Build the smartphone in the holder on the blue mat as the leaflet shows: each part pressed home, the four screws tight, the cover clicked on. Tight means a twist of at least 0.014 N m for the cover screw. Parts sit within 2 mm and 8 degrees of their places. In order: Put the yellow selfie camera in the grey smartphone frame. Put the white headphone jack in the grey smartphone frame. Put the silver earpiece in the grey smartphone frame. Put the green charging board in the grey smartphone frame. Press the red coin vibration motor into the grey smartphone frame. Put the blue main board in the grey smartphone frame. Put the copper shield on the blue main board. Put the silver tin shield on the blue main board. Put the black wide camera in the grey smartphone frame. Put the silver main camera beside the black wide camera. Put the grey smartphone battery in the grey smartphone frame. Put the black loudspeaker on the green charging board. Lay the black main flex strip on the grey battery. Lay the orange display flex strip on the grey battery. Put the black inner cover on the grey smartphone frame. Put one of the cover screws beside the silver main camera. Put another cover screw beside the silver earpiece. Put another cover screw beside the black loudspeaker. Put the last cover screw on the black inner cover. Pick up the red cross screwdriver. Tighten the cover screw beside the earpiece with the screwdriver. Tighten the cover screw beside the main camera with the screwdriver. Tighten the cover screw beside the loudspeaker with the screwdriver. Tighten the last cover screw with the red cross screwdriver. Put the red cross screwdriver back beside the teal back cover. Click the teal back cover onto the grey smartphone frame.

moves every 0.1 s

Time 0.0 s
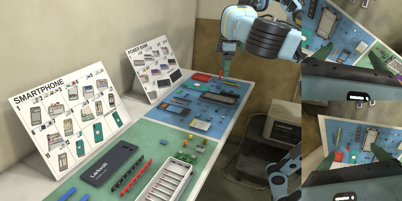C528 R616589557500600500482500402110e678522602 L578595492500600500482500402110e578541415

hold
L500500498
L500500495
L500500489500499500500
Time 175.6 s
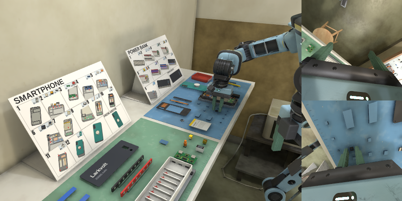C528 R580648502501600500414501551020e626595563 L578599353500600500507500400110e626558294

hold
R500501500
hold
hold
R500500500500500500497
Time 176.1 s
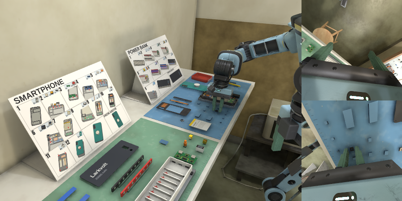C528 R580649502500600500414500551020e627595564 L578599353500600500507500400110e626558294

hold
hold
R500500500500500500497
hold
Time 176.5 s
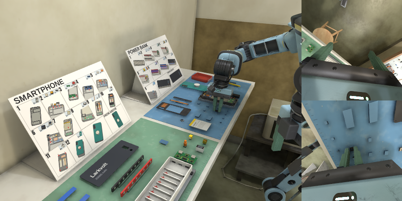C528 R580649502500600500414500551014e627595564 L578599353500600500507500400110e626558294

R500500500500500500497
hold
R500500500500500500497
hold
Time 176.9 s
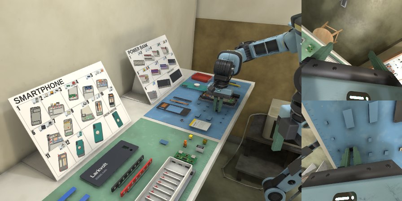C528 R580649502500600500414500551011e627595564 L578599353500600500507500400110e626558294

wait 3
R500497500
R500494500
R500488500
R500484501
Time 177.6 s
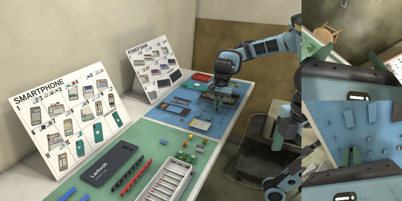C528 R580646502500600500414500551011e626594564 L578599353500600500507500400110e626558294

R498484510
R497488520
R496493530500500499500
R496498536
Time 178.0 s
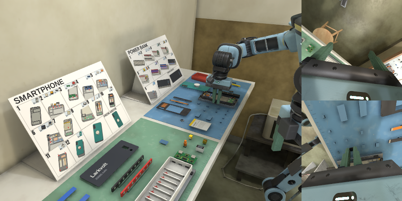C528 R579641510500600500414500551011e630589568 L578599353500600500507500400110e626558294

R496501538
R495502539500501500500
R495502535
R497503530
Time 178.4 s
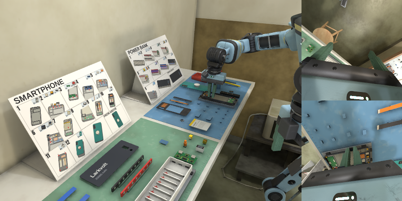C528 R577641526501600500414501551011e638585574 L578599353500600500507500400110e626558294

R498507520
R499510511
R500509506
R500506502
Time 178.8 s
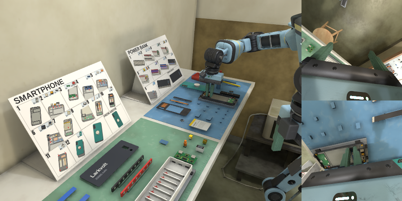C528 R576645532500600500414501551011e641585575 L578599353500600500507500400110e626558294

R500504500
hold
R500500500
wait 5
R500500501
hold
